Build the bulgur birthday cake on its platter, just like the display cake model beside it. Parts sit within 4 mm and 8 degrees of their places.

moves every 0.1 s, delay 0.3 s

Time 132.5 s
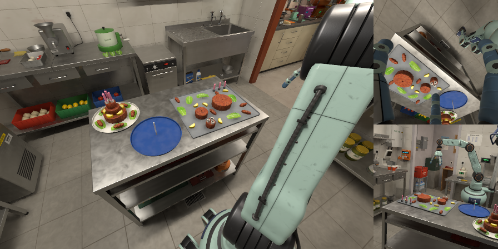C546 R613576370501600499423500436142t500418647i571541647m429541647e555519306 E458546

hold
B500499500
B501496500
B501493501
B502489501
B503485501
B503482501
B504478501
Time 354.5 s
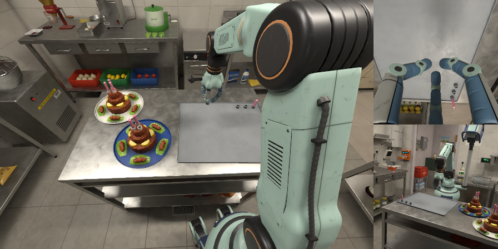C551 R533619386499600500544501590017t500483646i514508647m486508647e539524305 E480552

R550510521
R551511521501499499500
R551512520
R550512518501499500500
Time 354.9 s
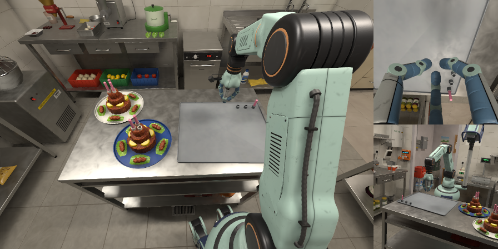C551 R552623393500600499543501590017t500483646i514508647m486508647e547530313 E480552

R549512518
R549512519
R548511518500499499500
R543511516
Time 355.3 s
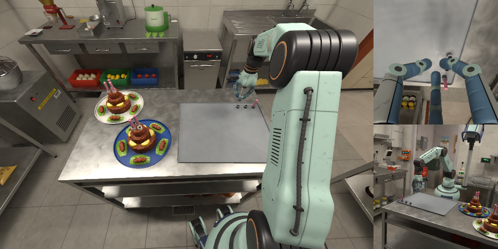C551 R574628401499600500542500591017t500483646i514508647m486508647e557540321 E480552

R535511514
R526511511
R517510506
R508506503
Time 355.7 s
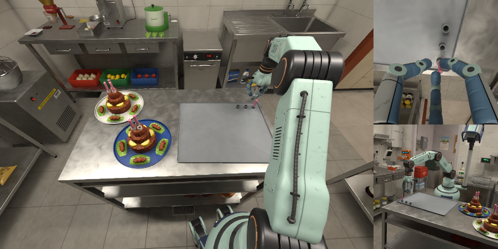C551 R594633408500600499541501591017t500483646i514508647m486508647e567553328 E480552

hold
hold
hold
R499507500t500497500i503502500m497502500
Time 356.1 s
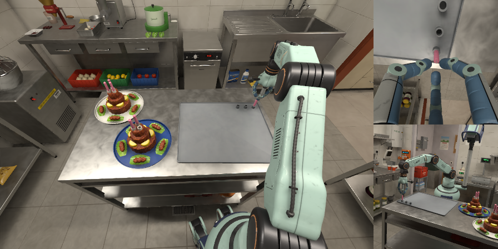C551 R600636410500600500541500591017t500483646i514508647m486508647e570558330 E480552

R499514500
R499516500
R500514500
R500510500
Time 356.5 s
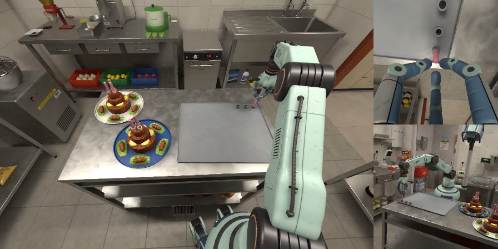C551 R600639410500600500541500591021t500481646i516509647m484509647e570558331 E480552

R500506500
R499503500
hold
hold
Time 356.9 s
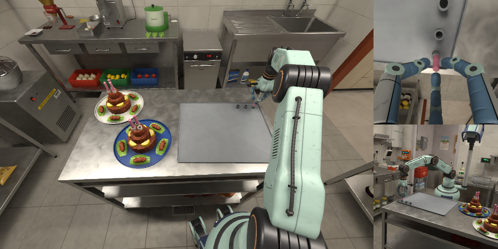C551 R600643410500600500541500591023t500481646i517510647m483510647e570560331 E480552

hold
Rt500505500i495497500m504497500
hold
Ri495497500m505497500
Rt500505500i495497500m505497500
